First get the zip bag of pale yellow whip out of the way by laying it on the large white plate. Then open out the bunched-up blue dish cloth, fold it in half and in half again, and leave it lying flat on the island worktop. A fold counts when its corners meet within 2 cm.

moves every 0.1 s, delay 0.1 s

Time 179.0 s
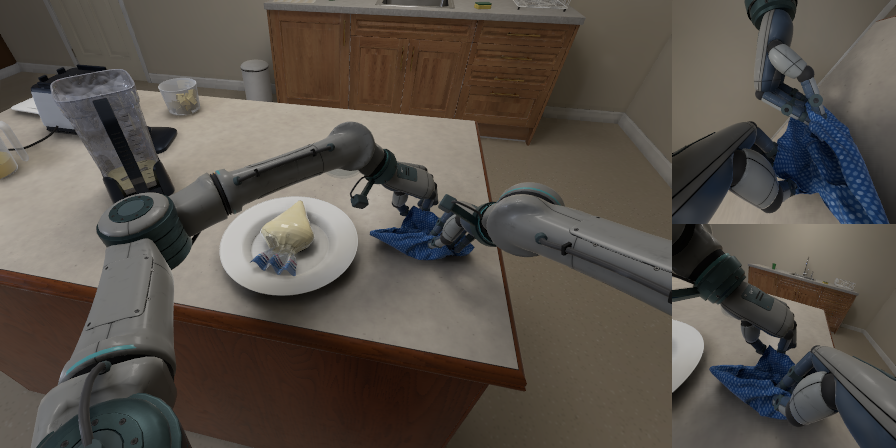C543 R544615363462591513532500595000t517545622i521558622m504550624r487548619l472550606e583549254 L540619383520596522402517512007t515464622i521441622m504442623r488441620l472439608e435581332

L500513498
L500508499
hold
hold
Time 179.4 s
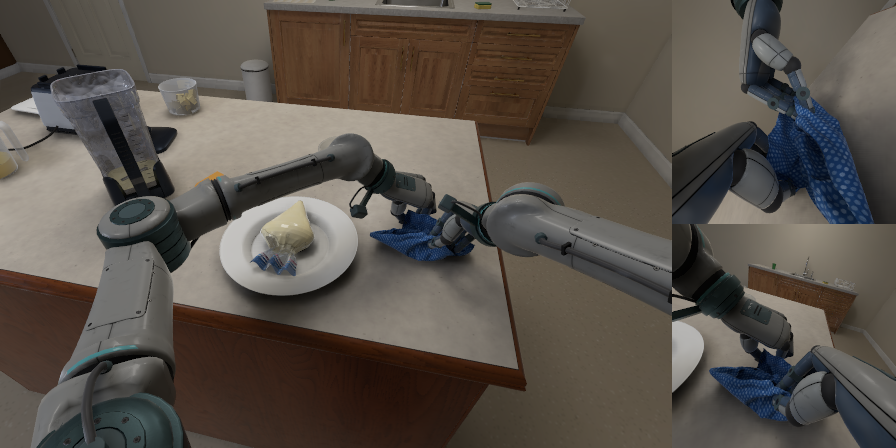C543 R544615363462591513532500595000t517545622i521558622m504550624r487548619l472550606e583549254 L540623383520596522402517512007t515464622i521441622m504442623r488441620l472439608e434582332

R499500494505500497500e498487494 L500501500
R499501488510500493500e492473490
R499501485511499492500e486468489
R498503484510499492500e495481490
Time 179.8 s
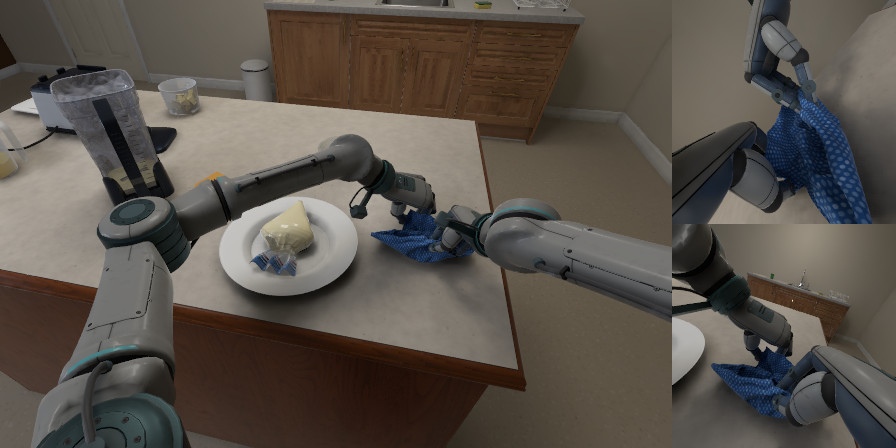C543 R544616359469592523531487594000t517545622i521558622m504550624r487548619l472550606e579540250 L540623383520596522402517512007t515464622i521442622m504442623r488441620l472439608e434582332

R499505484510499492500e515503489 Le500504499
R500505486511499493500e527518490 L501501501
R501505488511499493500e527523492
R500506488511500492500e524524493
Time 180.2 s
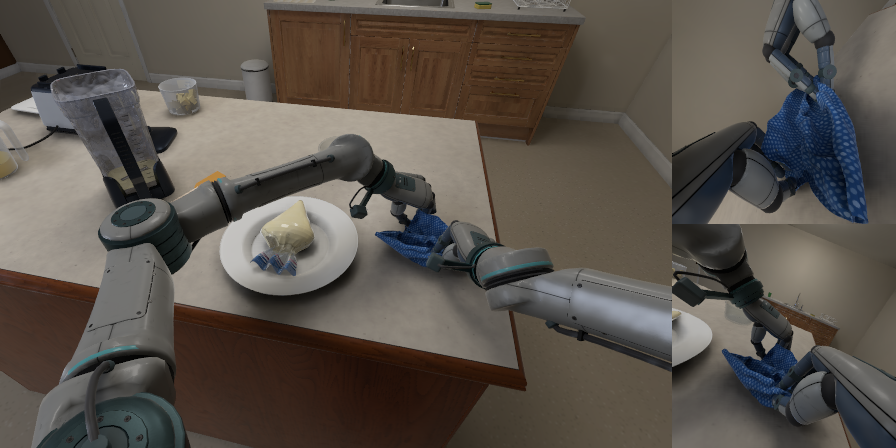C543 R544618353479591537527469591000t517545622i521558622m504550624r487548619l472550606e588545246 L540623383520596522402517512007t515463622i521442622m504442623r488441620l472439608e434583332

R499507488512500492500e519524495
R499507489511500493500
R500504494506500496500 Lt501500500
hold
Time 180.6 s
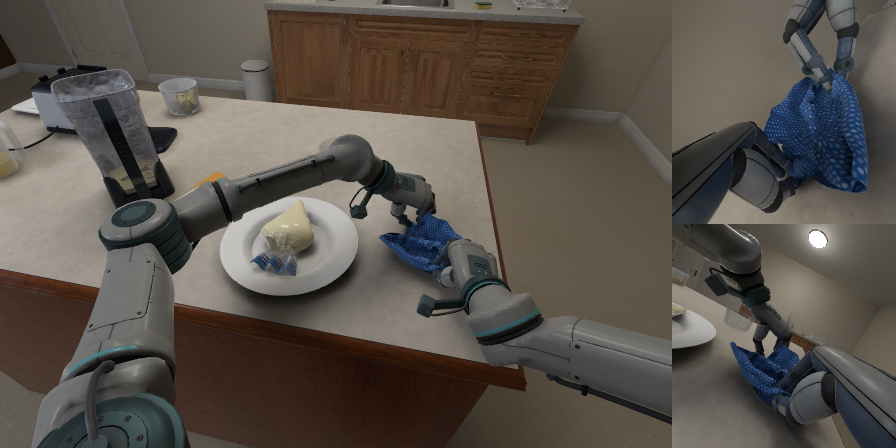C543 R544620349488586550523453585000t517545622i521558622m504550624r487548619l472550606e594553244 L540623383520596522402517512007t515463622i521442622m504442623r488441620l472439608e434583332

R500501500
R500501500500500500500
Lt500500501
hold
L499497501t500510501i500491501m500491500r500492500l500492500
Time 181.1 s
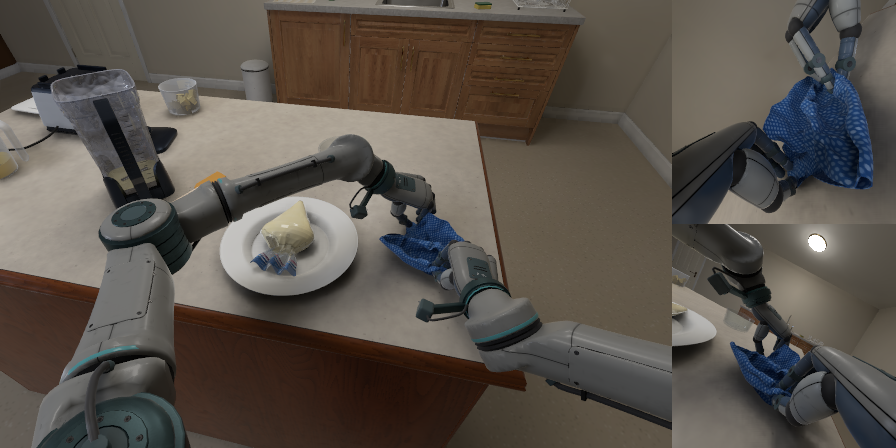C543 R544620349488586550523453585000t517545622i521558622m504550624r487548619l472550606e594553244 L540623383520596522402517512007t515463622i521441622m504442623r488441620l472439608e434583332

L496487505499498500500t500518500i500486501m500487500r500490500l500488500
L493480507497496500500t500514499m500488500l500488500
L494484505494492499500t500506499i500494500r500493500
L497491502491488499500
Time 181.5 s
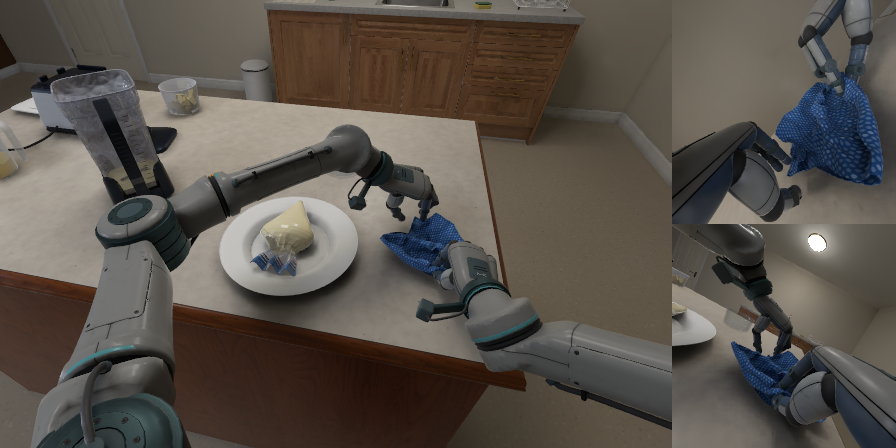C543 R544620349488586550523453585000t517545622i521558622m504550624r487548619l472550606e594553244 L538618385519596520402518507034t515478622i521429624m504429623r488431620l472427608e434581332

L498495500490486499500t500499500
L498496500490486499500
L498497499490486499500
L498496500490486499500
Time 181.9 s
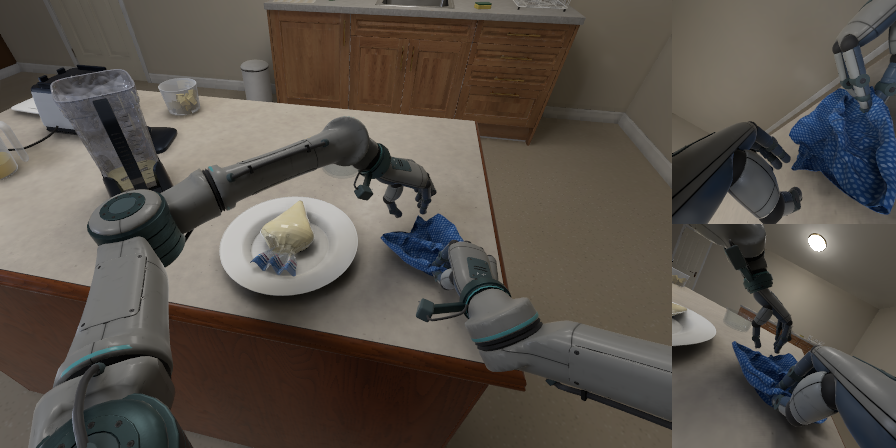C543 R544620349488586550523453585000t517545622i521558622m504550624r487548619l472550606e594553244 L537616385517598509403518484035t515477622i521428623m504428623r488428620l472426608e433579332

L498497500490486499500
L498496499490486499500e497499500
L498497499490486499500e497500499
L498497500490486499500
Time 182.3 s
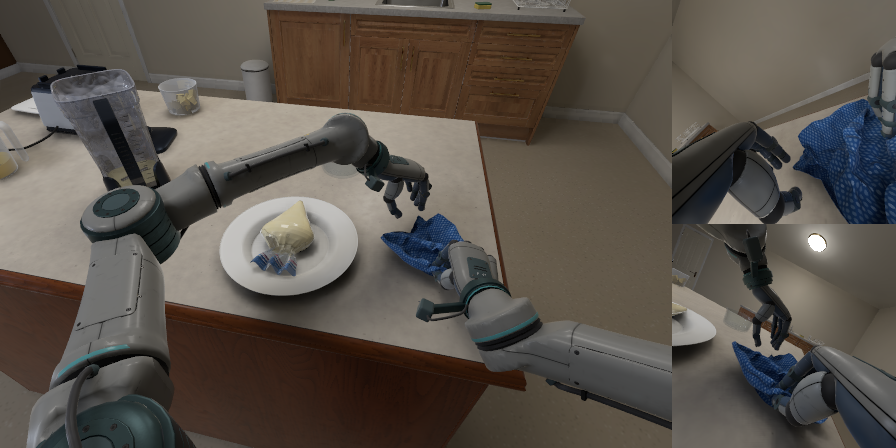C543 R544620349488586550523453585000t517545622i521558622m504550624r487548619l472550606e594553244 L536614384518598497409515461035t515477622i521428623m504428623r488428620l472426608e432577331

L497497500490486499500
L497497500490486499500
L497497499490486499500
L498497499490487499500
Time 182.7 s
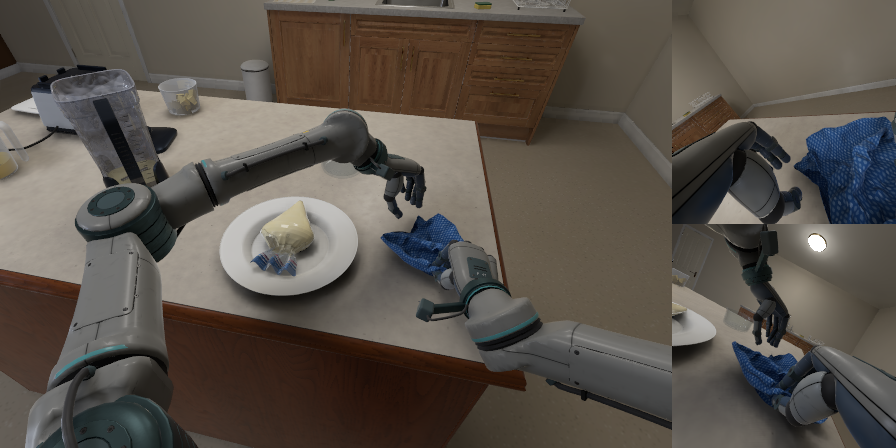C543 R544620349488586550523453585000t517545622i521558622m504550624r487548619l472550606e594553244 L535613384521597486420508440035t515477622i521428623m504428623r488428620l472426608e431576331

L498497499490486499500
L498497500492488499500
L499498500495493499500
hold
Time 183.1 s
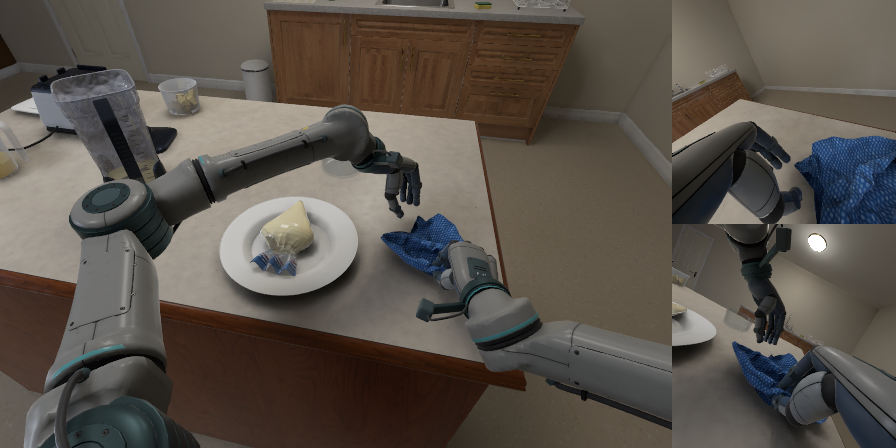C543 R544620349488586550523453585000t517545622i521558622m504550624r487548619l472550606e594553244 L534611383525594478433501426035t515477622i521428623m504428623r488428620l472426608e430574331

L500500500
hold
L500501500502500499500t500504500i500496500m500496500r500495500l500495499
L499503499508500495500
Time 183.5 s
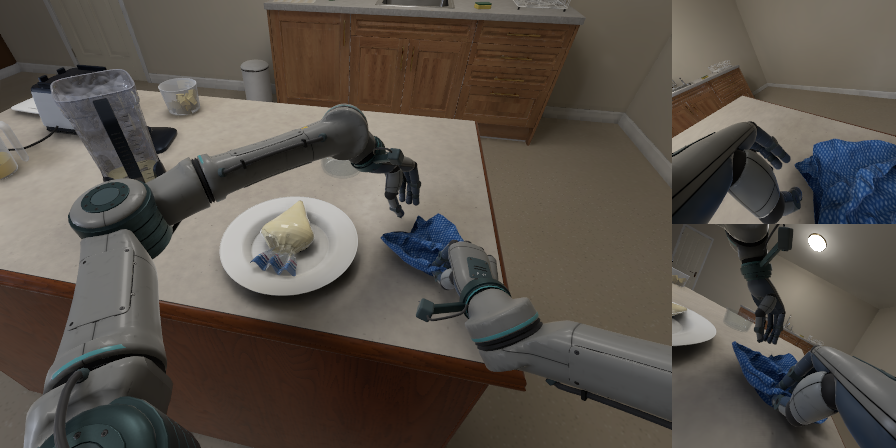C543 R544620349488586550523453585000t517545622i521558622m504550624r487548619l472550606e594553244 L534611383526594478434501425036t515478622i521427623m504427623r488426620l472425608e430575331

L499506498513500491500t500504500
L499507498514500490500l500499500
L500507498514501490500i500499500m500499500
L500507499514501490500
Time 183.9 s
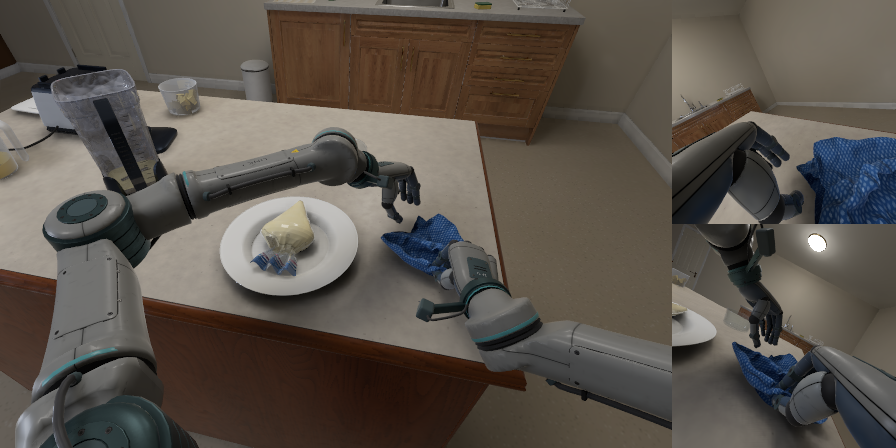C543 R544620349488586550523453585000t517545622i521558622m504550624r487548619l472550606e595553244 L535614383540592497435526428043t515481622i521424623m504424623r488423620l472421607e422577327

L500508498514500490500
L503508497514500490500
L507507495512500491500
L511505493506500495500
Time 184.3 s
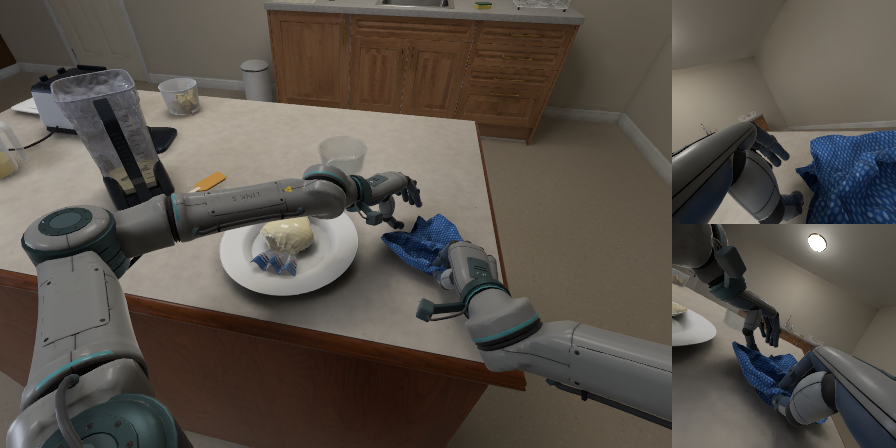C543 R544620349488586550523453585000t517545622i521558622m504550624r487548619l472550606e595553244 L537617382553584514441548436044t515482622i521423623m504423623r488423620l472421607e418580324

L513504493
L514502494e507507504
L511501495
L506501498
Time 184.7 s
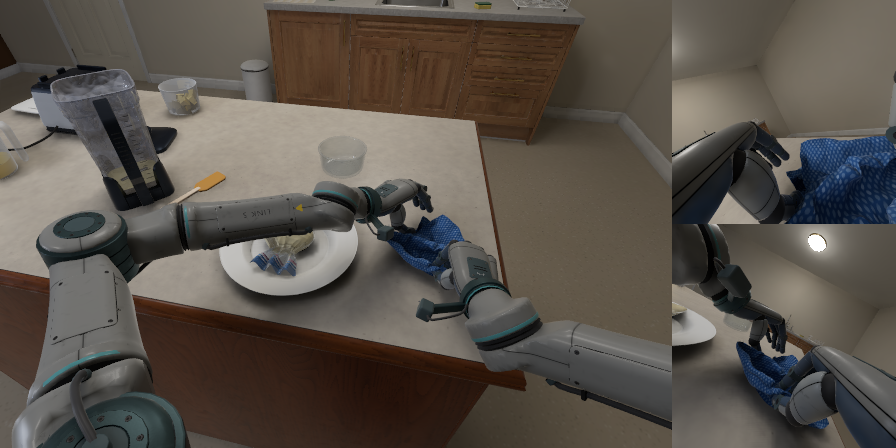C543 R544620349488586550523453585000t517545622i521558622m504550624r487548619l472550606e594553244 L542618379554583515441550436044t515482622i521423623m504423623r488423620l472421607e420583326

hold
L500500500
hold
L500500500499502500500t500503500i500497500m500497500r500497500l500497499
L499500501496505501500
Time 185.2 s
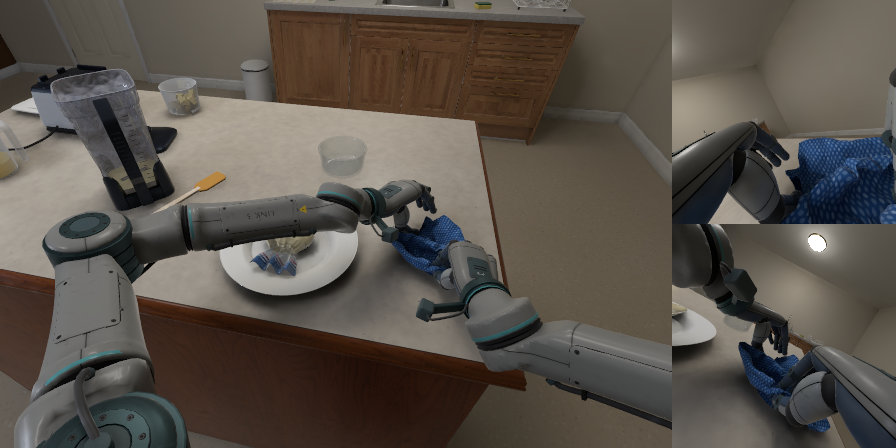C543 R544620349488586550523453585000t517545622i521558622m504550624r487548619l472550606e594553244 L543618379554583514440549437045t515482622i521423623m504423623r488422620l472421607e421583326

L499499503494508501500t500503500
L499498504493509501500e504486504
Re500499500 L498497504494509501500e506487503
L499496504494508501500e506495503
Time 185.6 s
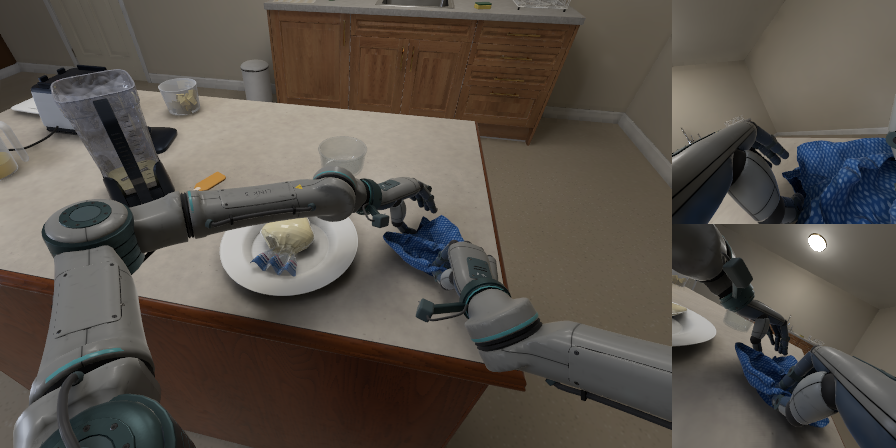C543 R544620349488586550523453585000t517545622i521558622m504550624r487548619l472550606e594553244 L542618380553585500432542440050t515485622i521421623m504420623r488420620l472418606e423578327

L499497504493509501500e507502504
L499498504491511501500
L499498503490513501500
L499497503490513501500
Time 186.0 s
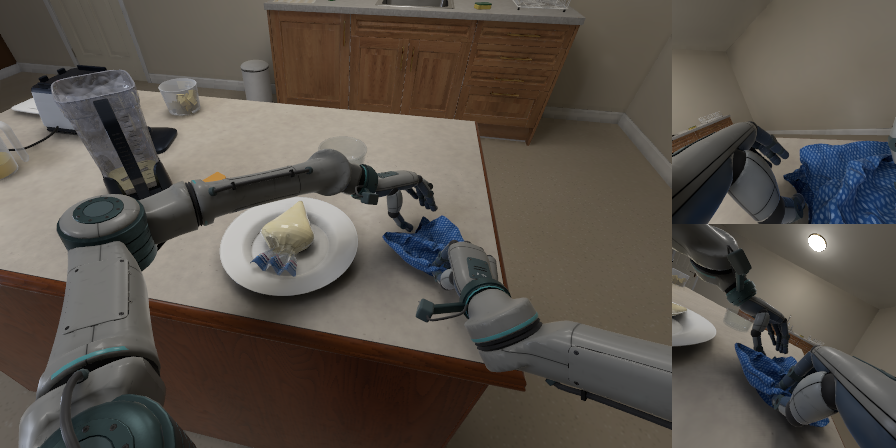C543 R544620349488586550523453585000t517545622i521558622m504550624r487548619l472550606e594553244 L541616381550584480422534448050t515485622i521421623m504420623r488420620l472418606e427579330

L499496504490513501500
L499497504490513501500
L500498503493509501500
L500499501497504501500
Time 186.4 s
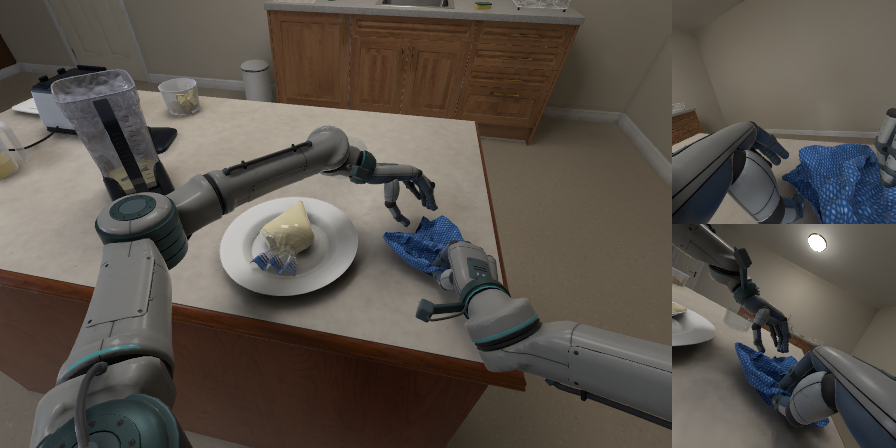C543 R544620349488586550523453585000t517545622i521558622m504550624r487548619l472550606e594553244 L541615382543581461413526458050t515485622i521421623m504420623r488420620l472418606e436581333

L499500500499501500500
hold
L500500500
L503502499
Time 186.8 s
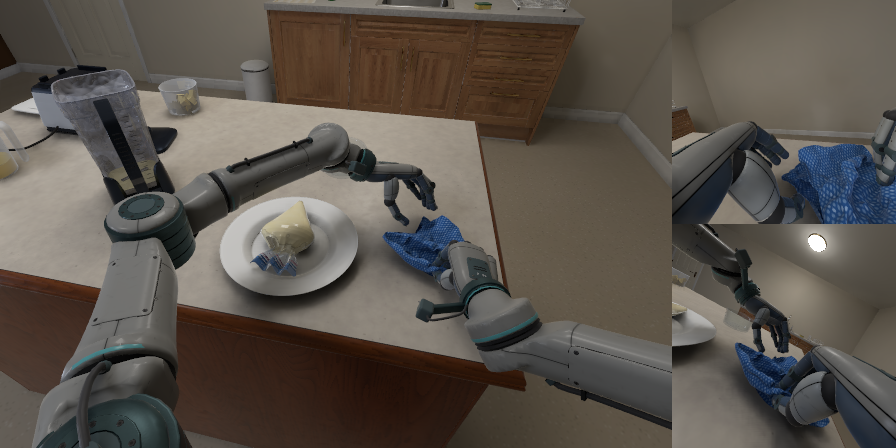C543 R544620349488586550523453585000t517545622i521558622m504550624r487548619l472550606e594553244 L541615382543581460413526459050t515485622i521421623m504420623r488420620l472418606e437581333

L508505497
L511508495
L511508495
L511507496
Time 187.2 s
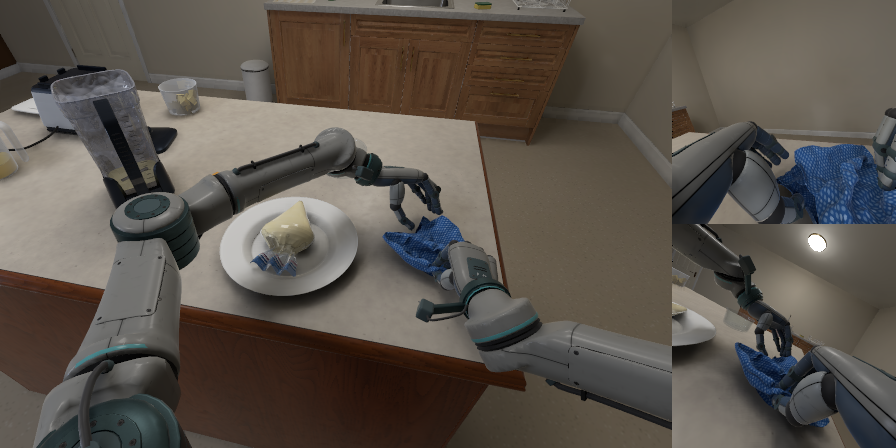C543 R544620349488586550523453585000t517545622i521558622m504550624r487548619l472550606e594553244 L545618380543581460413526459050t515485622i521421623m504420623r488420620l472418606e438582334

L510506497
L509505498
L508503499
L507501501502499499500
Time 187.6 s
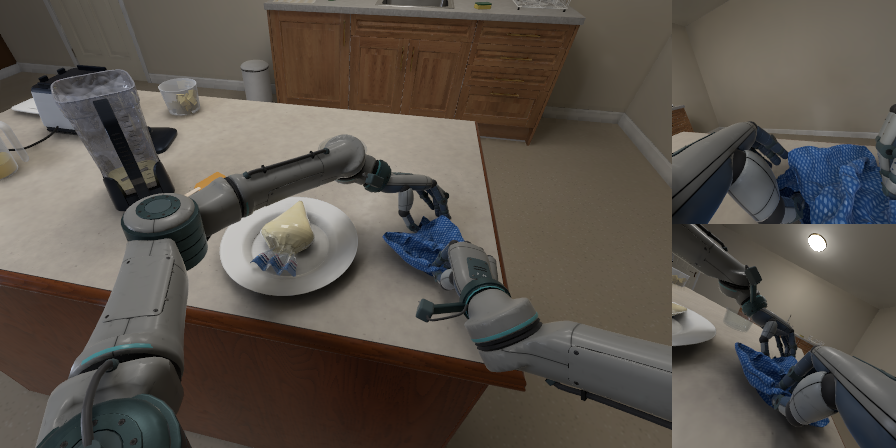C543 R544620349488586550523453585000t517545622i521558622m504550624r487548619l472550606e594553244 L549620379543581460413526459050t515485622i521421623m504420623r488420620l472418606e441582334

L505498503505496498500
L502495504507494498500
L501494504508494498500
L501496503506495498500
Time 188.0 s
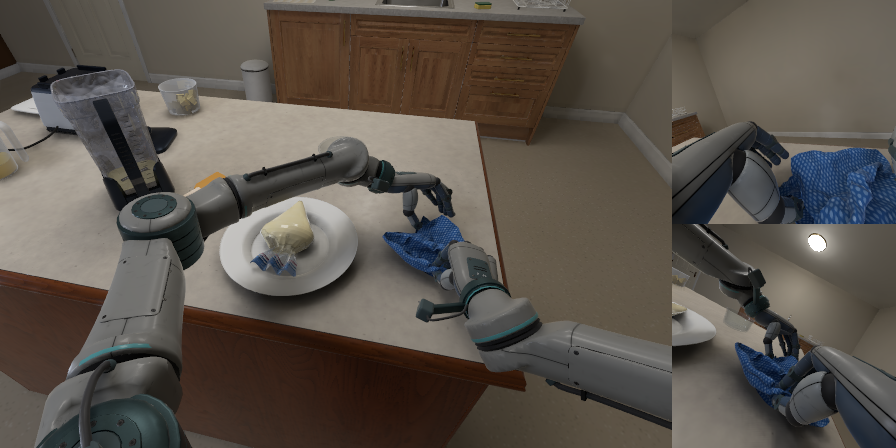C543 R544620349488586550523453585000t517545622i521558622m504550624r487548619l472550606e594553244 L550618381548583471417532455050t515485622i521421623m504420623r488420620l472418606e438581334

L501498501
hold
hold
L503499503499499501500
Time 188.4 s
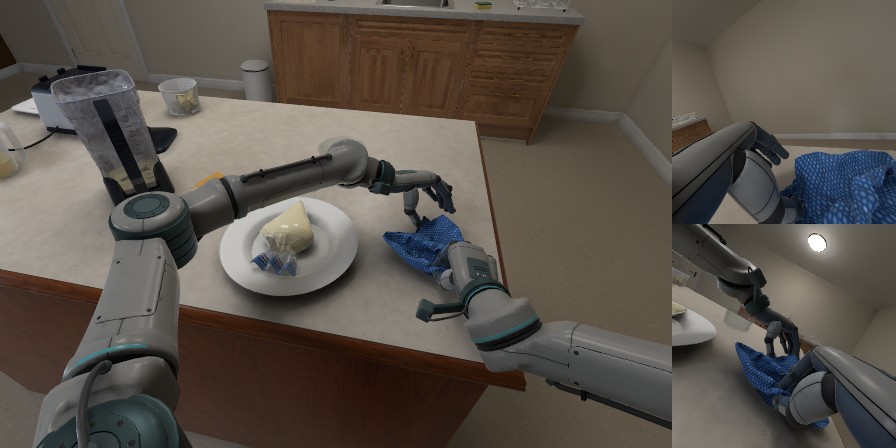C543 R544620349488586550523453585000t517545622i521558622m504550624r487548619l472550606e594553244 L551618382549583474418534454050t515485622i521421623m504420623r488420620l472418606e437581333

L507498506499498502500
L510498507499497503500
L509499507498496504500
L508499508497495505500
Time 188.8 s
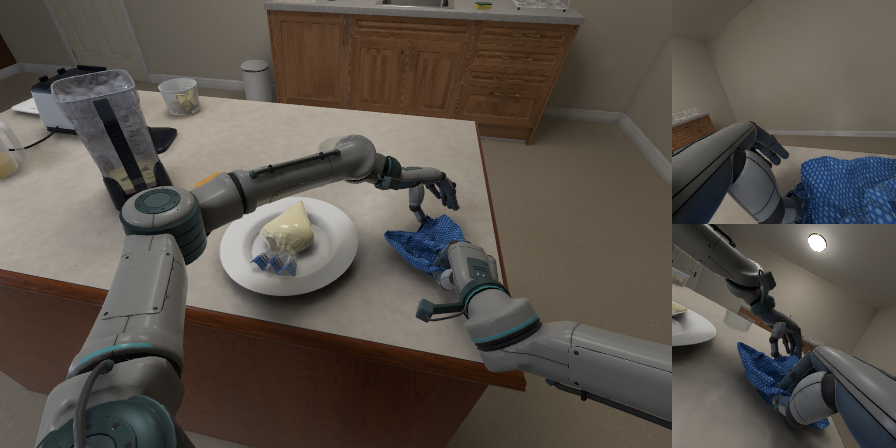C543 R544620349488586550523453585000t517545622i521558622m504550624r487548619l472550606e594553244 L554617384547584474419530450050t515485622i521421623m504420623r488420620l472418606e442579335

L507500509497494507500e514493503
L507500509498493508500
L507499508498494507500
L504499505499496504500
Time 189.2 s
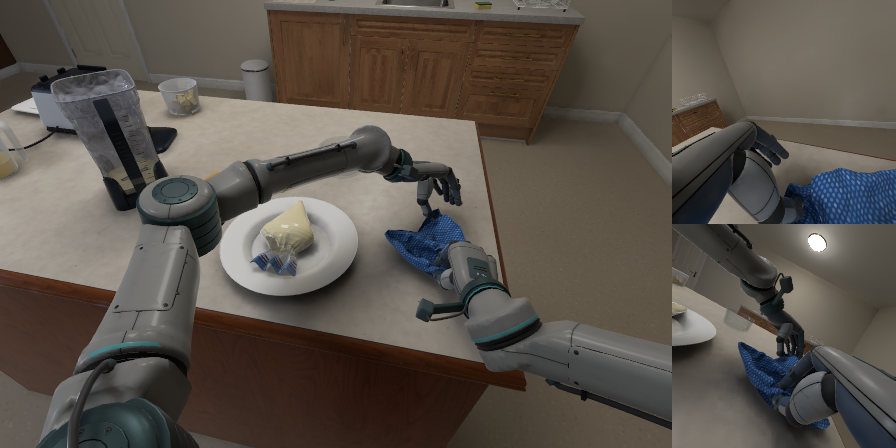C543 R544620349488586550523453585000t517545622i521558622m504550624r487548619l472550606e594553244 L557617388540588474421519442050t515485622i521421623m504420623r488420620l472418606e449575336

L501500502
hold
L500500500500500500500
hold
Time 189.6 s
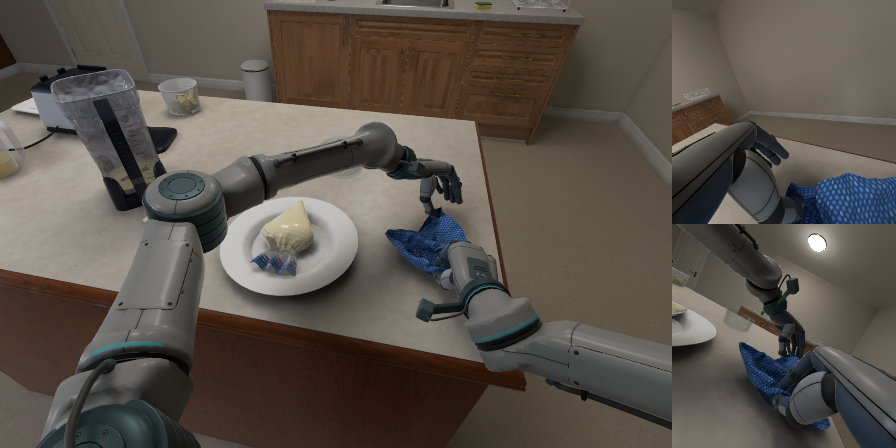C543 R544620349488586550523453585000t517545622i521558622m504550624r487548619l472550606e594553244 L557617389539588475422518440050t515485622i521421623m504420623r488420620l472418606e449574336

hold
L495493499
L490486498500501501500
L491484494500502506500
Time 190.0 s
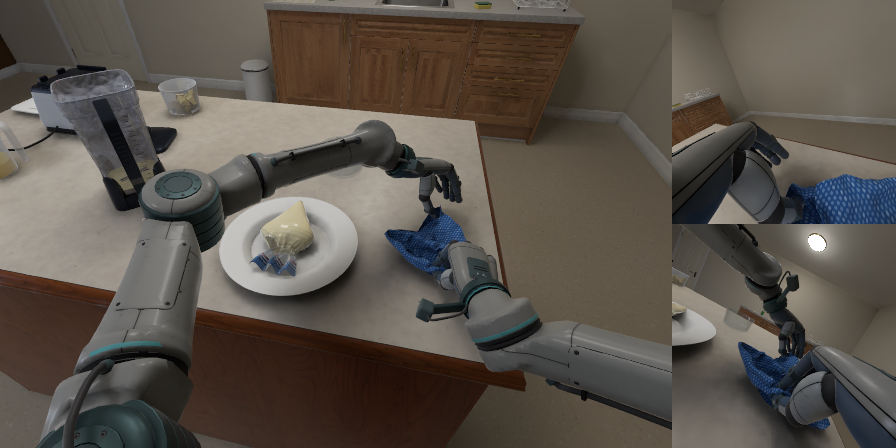C543 R544620349488586550523453585000t517545622i521558622m504550624r487548619l472550606e594553244 L555614388539589475421517441050t515485622i521421623m504420623r488420620l472418606e447573335

L496486489500503511500
L501488487500504514500
L502490488500504514500
L501494493501502510500
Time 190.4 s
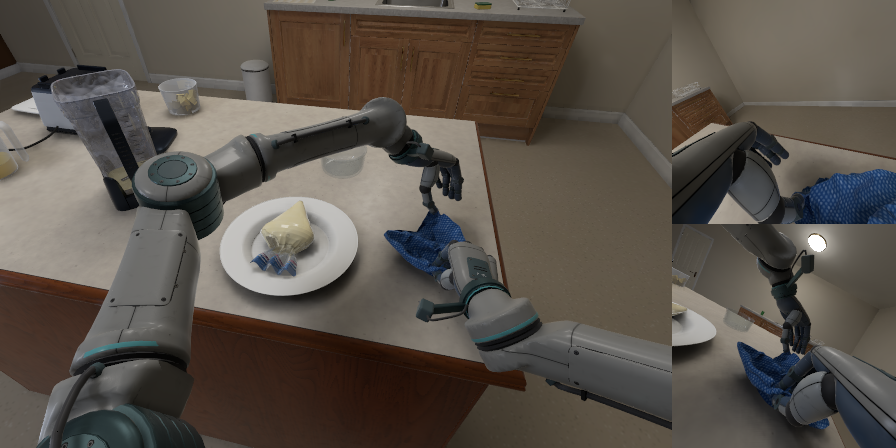C543 R544620349488586550523453585000t517545622i521558622m504550624r487548619l472550606e594553244 L553609384520594474417502445050t515485622i521421623m504420623r488420620l472418606e451566335

hold
hold
hold
L497493501503507500500
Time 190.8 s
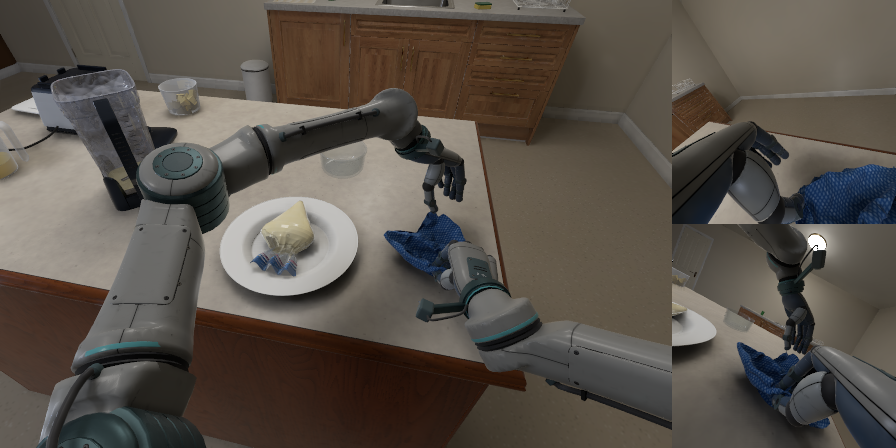C543 R544620349488586550523453585000t517545622i521558622m504550624r487548619l472550606e594553244 L553608383517595475416500445050t515485622i521421623m504420623r488420620l472418606e452564335

L494485502506514500500
R500500500500499500500 L491484502507516500500
R499500501500498500500 L490488501507516499500
R499501502500497500500 L489494500507516497500
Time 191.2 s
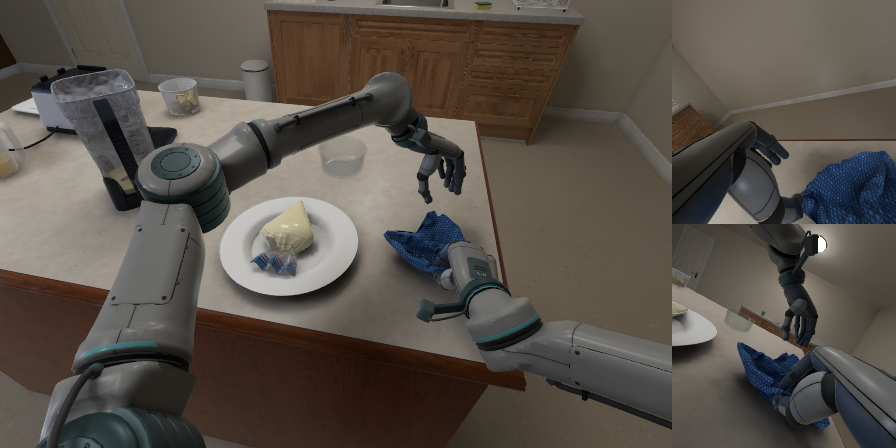C543 R544620349487586550522453586000t517545622i521558622m504550624r487548619l472550606e594553244 L550602384512597481406505466050t515485622i521421623m504420623r488420620l472418606e451565335

R499501502500496500500 L488499499506516496500e492511501
R500500502499495500500 L487500499506516496500e492512501
R500500502499495500500 L486500499506516496500
R499500502500495500500 L487500498506516495500
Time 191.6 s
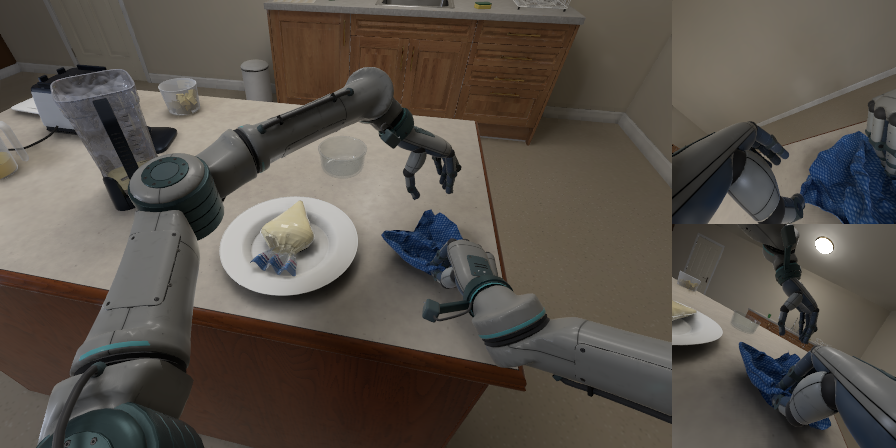C543 R543620350484586548515454587000t517545622i521558622m504550624r487548619l472550606e595553243 L544602384515598487401514491050t515485622i521421623m504420623r488420620l472418606e448569335

R499501502499495500500 L487500499506516495500
R499500503499495500500 L487500499506516496500
R499500503500495501500 L487500499506516496500
R499501502500495501500 L488501499505516495500
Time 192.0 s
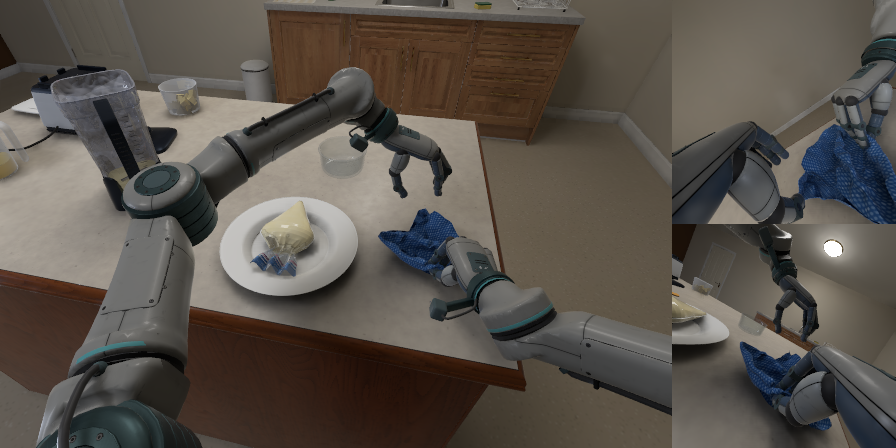C543 R543621351480586546509455589000t517545622i521558622m504550624r487548619l472550606e595554243 L539602383520598493404521517050t515485622i521421623m504420623r488420620l472418606e445572335

R499501502499495500500e502504499 L488501499505516495500
R499500502499495500500 L487500498506516496500
R499500502500495500500e503505499 L487501499506516496500
R499500502500495500500e502504500 L487500499506516496500
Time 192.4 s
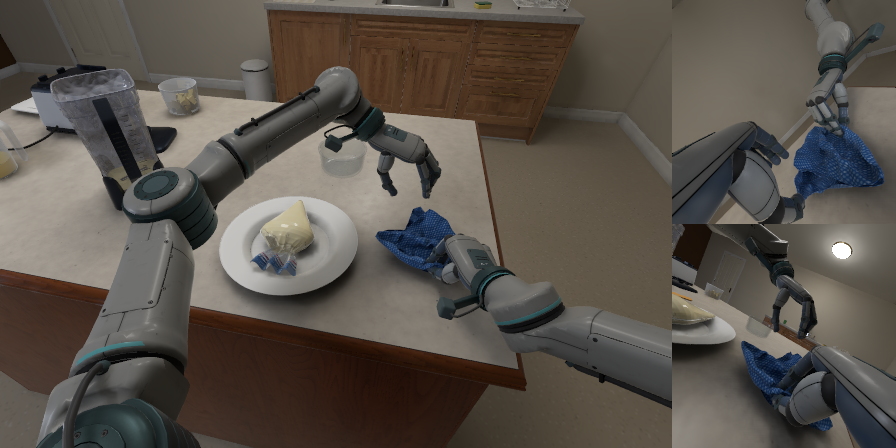C543 R542621352477587544502455589000t517545622i521558622m504550624r487548619l472550606e596555243 L533602383526597496413525542050t515485622i521421623m504420623r488420620l472418606e445573335

R500500503499495500500e502505500 L488501499506515496500
R500500502 L492500499503509497500
hold
L500500500500501501500
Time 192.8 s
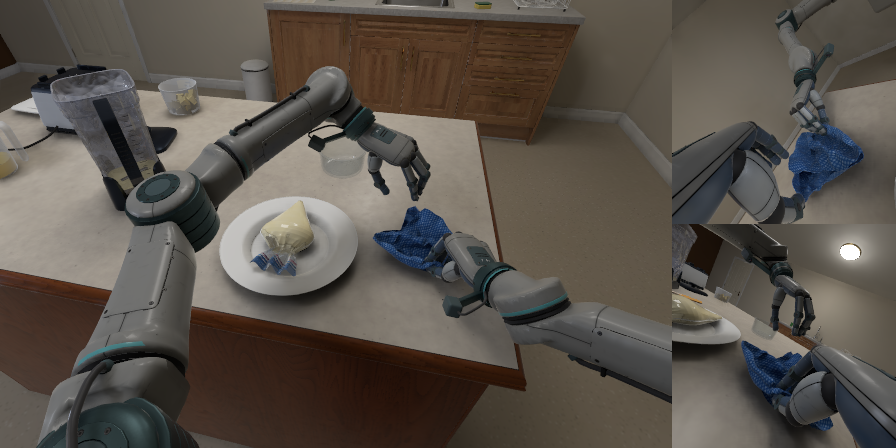C543 R542621353475587542498456590000t517545622i522558622m504550624r487548619l472550606e597556243 L530602383530595497421527555050t515485622i521421623m504420623r488420620l472418606e445574335

hold
hold
Rm501494497
Rt499503498i499500500m500501499r500506502l498506501
Rt498487500i500510501m500514500r499515502l498516502
